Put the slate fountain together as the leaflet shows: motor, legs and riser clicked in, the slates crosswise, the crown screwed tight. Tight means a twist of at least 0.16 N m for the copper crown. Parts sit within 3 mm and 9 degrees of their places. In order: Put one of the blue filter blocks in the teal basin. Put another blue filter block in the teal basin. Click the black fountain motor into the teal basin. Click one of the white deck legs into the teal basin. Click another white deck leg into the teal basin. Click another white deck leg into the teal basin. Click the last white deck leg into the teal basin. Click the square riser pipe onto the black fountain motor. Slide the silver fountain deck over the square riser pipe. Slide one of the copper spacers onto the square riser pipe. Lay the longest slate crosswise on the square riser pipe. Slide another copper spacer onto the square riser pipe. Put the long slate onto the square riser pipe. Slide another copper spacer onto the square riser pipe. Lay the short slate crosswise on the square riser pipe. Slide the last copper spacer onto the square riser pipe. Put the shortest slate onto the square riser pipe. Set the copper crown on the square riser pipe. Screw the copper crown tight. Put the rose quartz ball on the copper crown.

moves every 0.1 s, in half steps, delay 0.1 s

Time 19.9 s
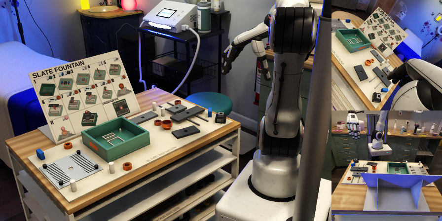C525 R568614573500600500416500554136t521485675i530648677m506649678r482650673l460647646e570547461

hold
B501505495
B504516483
B508531468
B512543456
B514550448
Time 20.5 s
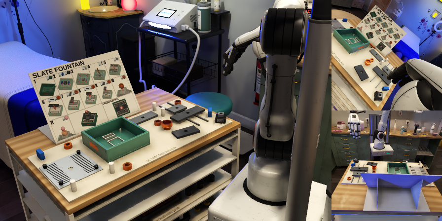C525 R568614568500600499420500560136t521485675i530648677m506649678r482650673l460647646e563547458

B515551446
B513548449
B511540458
B507527471
B503512486
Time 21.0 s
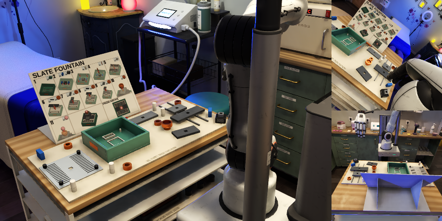C525 R563614554500600500432500574136t521485675i530648677m506649678r482650673l460647646e538547446

hold
hold
hold
hold
hold
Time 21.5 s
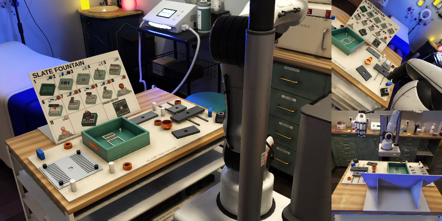C525 R563614554500600500433500574136t521485675i530648677m506649678r482650673l460647646e535547445

hold
hold
R500506500e500506500
R500520500e500520500
R500534500e500534500
R500544500e500540500
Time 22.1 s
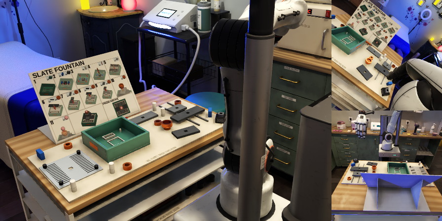C525 R563617554500600500433500574136t521485675i530648677m506649678r482650673l460647646e535549445

R500552500e500542500
R500546500e500542500
R500542500e500540500
R500538500e500540500
R499542502e500542500
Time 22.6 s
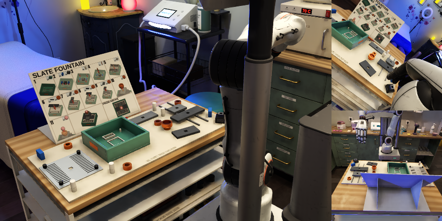C525 R563630554500600500433500574136t521485675i530648677m506649678r482650673l460647646e535560445

R499538502e500542500
R498540499e500542500
R498540499e498542499
R500532500e500542500
R500516500e500530500
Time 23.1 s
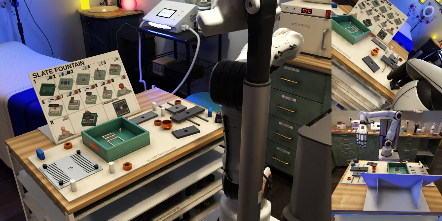C525 R563641554500600500433500574136t521485675i530648677m506649678r482650673l460647646e535571445

hold
hold
hold
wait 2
Rm500498500
Ri497500500m500479499r500489502l500498501
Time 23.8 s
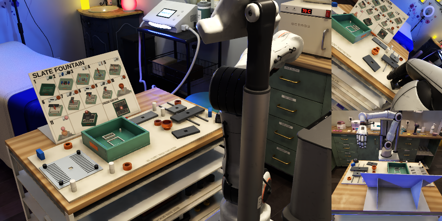C525 R563642554500600500433500574136t521485675i530648677m506649678r482650673l460647646e535575445

Ri494500500m500443482r500447494l502472509
Ri493500499m502425449r502413457l508428497
Rm503443434r504429429l510415458
Rm503475452r502470434l506447433
Ri499500500m501494480r501496467l502485453
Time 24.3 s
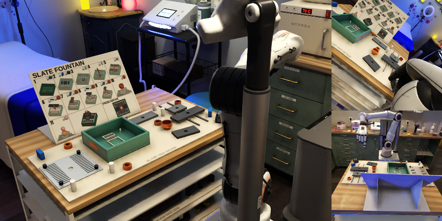C525 R563642554500600500433500575102t521484675i523648676m508568627r484561628l468570638e535575445

Rm500499494l499501478
Rm500500498r500500497l501501494
Rl501501496
Rl501500498
hold
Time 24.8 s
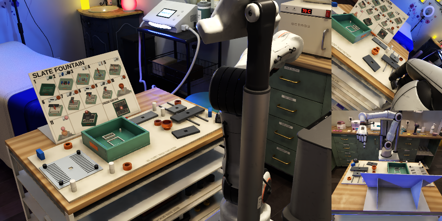C525 R563642554500600500433500574099t521484675i522648676m509562606r485557594l470555586e535575445

Rt500505501i500488502
Rt500511501i500482502
Rt500512501i500484501
Rt500513500i500488500
Rt500512500i500488500
Rt500512500i500488500
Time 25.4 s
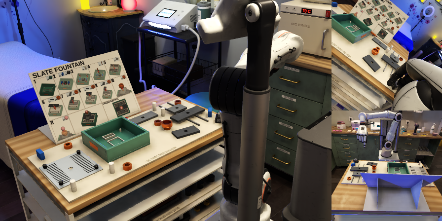C525 R563642554500600500433500574074t522499677i522628678m509562606r485557594l470555585e535575445

Rt500513500i500488500
Rt500512500i500488500
Rt500511500i500488500
Rt500510500i500495500
Rt500510500i500495500
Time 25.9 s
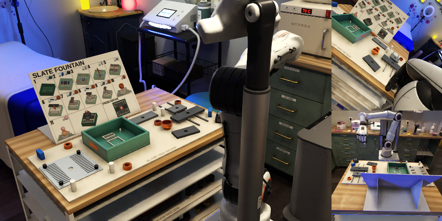C525 R563642554500600500433500574045t522518677i522607678m509562605r485557594l470555585e535575445

Rt500498500i500499500
Rt500505499i500490498m500500498r500500499l501501498
Rt500502500i500498500m500501500r501500500l501500500
Rt499505500m500500501
Rt500504500i500499500m500500501
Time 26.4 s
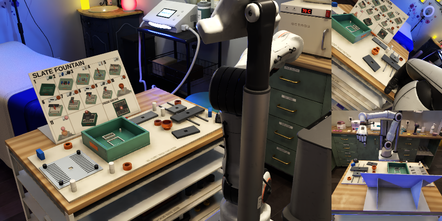C525 R563642554500600500433500574032t522527676i522599677m509562604r486557593l470556584e535575445

R500498513t500502500i499501500r499500500
R500494538t500504500i500497500l500501499
R497494566500504500500t500501500i500502500l500501500
R491498586500510500500i500501500
R483502593502518501500t500499500
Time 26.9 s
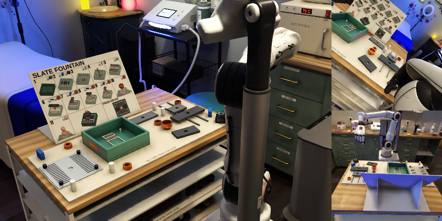C525 R563641562500600499434501575028t521531676i522601678m509562605r486557593l470556584e540573450

R478504590504528500500
R473506587504536500500
R470510588506538501500
R467514584507538499500
R466518579507540499500
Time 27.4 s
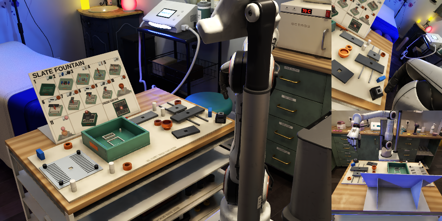C525 R557643587499600498456502590030t521530676i522602678m509562605r486557594l470556585e548571462

R461522574507540499500
R459526571507538499500
R456532567507536499500
R453542559507534499500
R458548546505530498500
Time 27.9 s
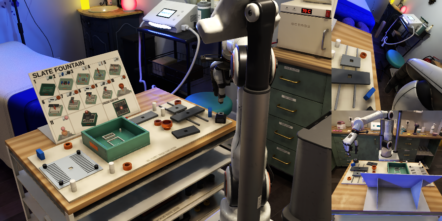C525 R546650608500600500492500600030t521530676i522602678m509562605r486557594l470556585e551571473

R471550525505524498500
R486542510504516500500
R496522500
R499506497503502499500
R501498498
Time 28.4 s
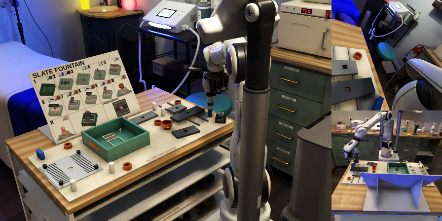C525 R540661615500600501510499599030t521530676i522602678m509562605r486557594l470556585e550571480

hold
hold
hold
R504498497
hold
hold
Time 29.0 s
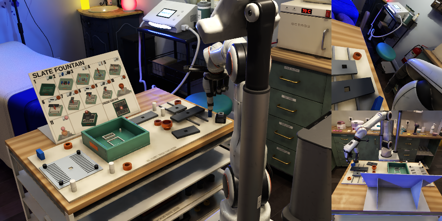C525 R540661615500600502511498599030t521530676i522602678m509562605r486557594l470556585e550571480

hold
R500516500
R499530502
R501534503
R501528503
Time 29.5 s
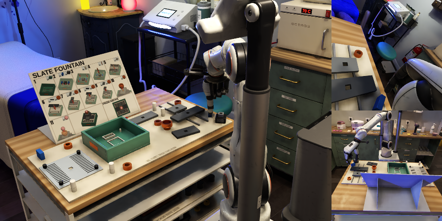C525 R540666615500600502511498599030t521530676i522602678m509562605r486557594l470556585e550571481

R502516501
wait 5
R498498499
hold
hold
hold
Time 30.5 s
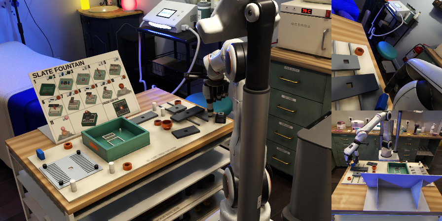C525 R540669616500600502511498599030t521530676i522602678m509562605r486557594l470556585e550571483

Rt500505500i499496500
hold
Ri500495500
Rt500503500i500495500
Rt500503500i500495500
Rt500503500
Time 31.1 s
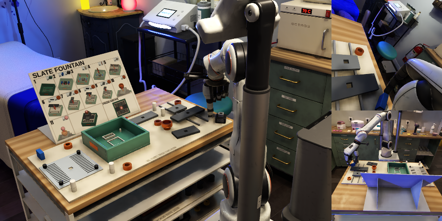C525 R540669616500600502511498599020t522537677i522596678m509562605r486557594l470556585e549571483

Rt500503499i500495499
Rt501512497i502487496m500500497r500501497l500500497
R500494500t501520495i503479494m500500495r500500496l501500496
R501484498t501518496i502482495r500500496l501501496
R501468498t501519495m500500495r500500496l501501496
R501454498m500500496r500501496
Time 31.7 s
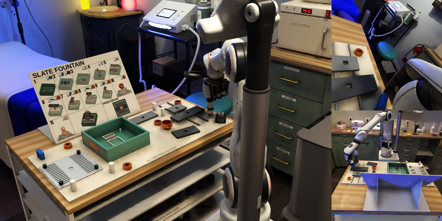C525 R540665616500600502511497599018t521538676i521593677m509562599r486557588l470557580e550571481

R501460498t501517496i502484496m500500496r500501496l501501497
R501480498t501516496i502484496m500500496r500501496l500501497
Rt501515496i502485496m500500496r500501496l500501497
Rt501514497m500500496r500501496l500501497
Ri502486497m500501496r500501497l500501497
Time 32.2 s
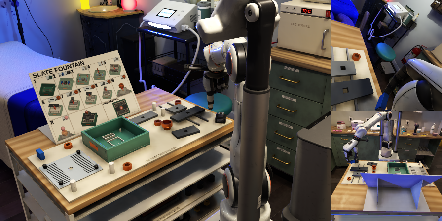C525 R540660615500600502511498599018t521538676i521594678m509562593r486558583l469558575e550571480

R491492491499504502500t501513497i502487497r500502498
R475478478499508502500m500502498r499502498
R454468463499512502500t501512497i502488497
R432468449500516504500
R421472440499520506500r500501499
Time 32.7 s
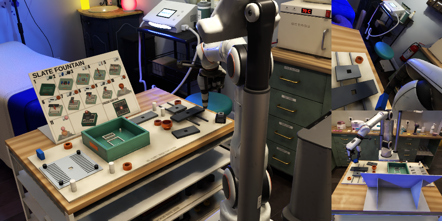C525 R533655610499600502518498598020t521538676i521594678m509564589r485560580l469559573e550571476

R414474435497520505500
R413476437497520505500
R416482440497520505500
R416486440496518507500
R414488435496518507500
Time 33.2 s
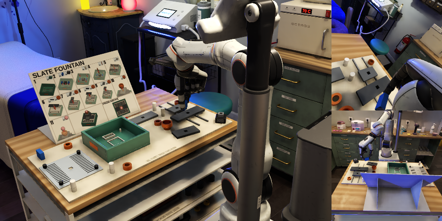C525 R509649593494600504538499593020t522538676i521594678m509564589r486561579l469559572e552571466

R417490434497518505500
R415492433496520507500
R413492434496520507500
R412492436497518505500
R413496437497518505500
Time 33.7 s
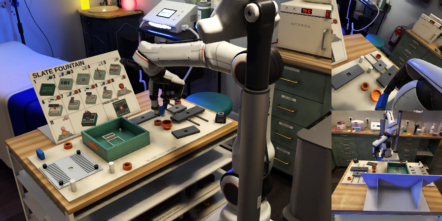C525 R486646575489599506555501584020t522538676i521594678m509564589r486561579l469559572e553570467

R414504435496518507500
R413512434496520507500
R413520434499520506500
R417536439499518506500
R430554448499518506500
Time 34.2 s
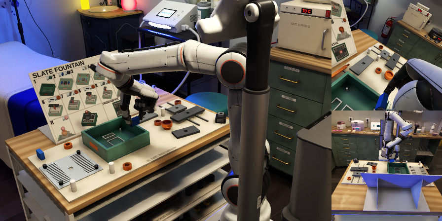C525 R462649558486598510570503572020t522538676i521594678m509564589r486561579l469559572e543571474

R453564464497516505500
R477562483497510505500
R493544496
R500518500
R503502499499500502500
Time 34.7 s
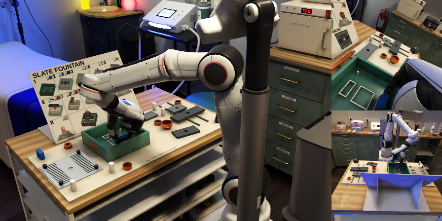C525 R452663552484598512577505564020t522538676i521594678m509564589r486561579l469559572e532573478

hold
hold
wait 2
R504500502
hold
hold
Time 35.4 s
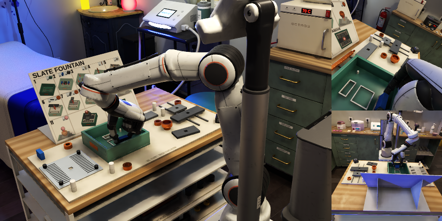C525 R453663552483598512577506564020t522538676i521594678m509564589r486561579l469559572e533573478

hold
R501500498
R499502497498502499500
R498504499
R500506500
R507504499
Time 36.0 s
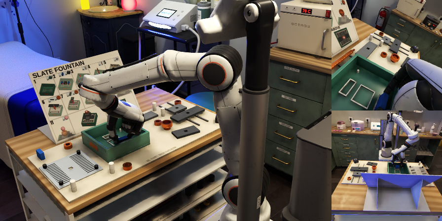C525 R452664552484598511577506563020t522538676i521594678m509564589r486561579l469559572e531573478

R512502499499500497500
R503498504495500488500
R492500507489500478500
R487506507486500475500
R490508506490500481500
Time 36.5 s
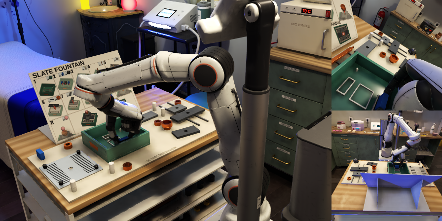C525 R453665552495600505578501563020t521538676i521594678m509564589r486561579l469559572e526574480

R494510503494500490500
R497508501
R500504500
hold
hold
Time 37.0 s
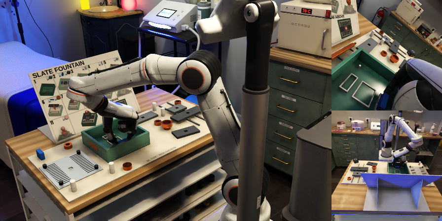C525 R452667552502600501578498563020t521538676i521594678m509564589r486561579l469559572e519577484

Rt501510498i501490498
Rt500503499i500497499
Rt500499500i500501500
Rt500499500i500501500
Rt500498500i500502500
Rt500498500i500502500
Rt500495500i500506500m500499502r500499502l500499502
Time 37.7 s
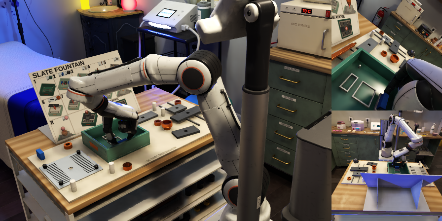C525 R451667552502600501578498563023t521535676i521597678m509564589r486561579l469559572e519577484

Rm500499508l500500504
Rm500497511r500497508l500499505
Rm499498510r500498505l502496506
R502494501500498500500m499500507r500496506l502497507
R500472500500494500500m500500503r500498505l501499505
